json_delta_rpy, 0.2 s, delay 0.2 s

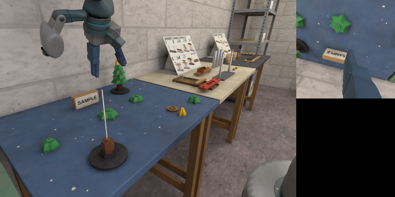R 581 241 998, 42 -5 -91, -8 99 -9, 84. Camera 66 435 1125, 73 -56 -38, -61 -79 1

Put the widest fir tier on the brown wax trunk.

{"arm": {"position": {"x": 4.6, "y": -2.5, "z": -43.2}, "rotation": {"roll": -0.2, "pitch": 0.5, "yaw": -0.4}}}
